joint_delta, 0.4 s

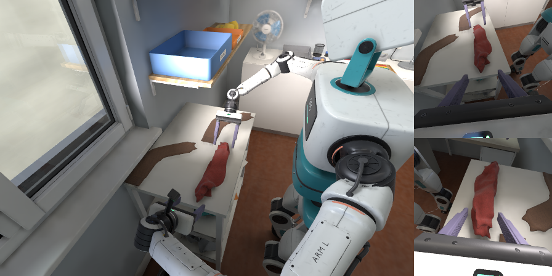R joints 75 57 -106 89 -43 47 -91, 446 -166 825, -3 72 -69, 100 4 0, 84. L joints 66 65 -82 86 -49 66 -88, 456 239 890, -3 -74 -68, -100 3 1, 84. Torso joints 378. Base. Camera 254 578 1545, 27 -70 -66, -94 -34 -2

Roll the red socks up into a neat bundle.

R468492515475523503461501 L472506517446555536428500 B500500500
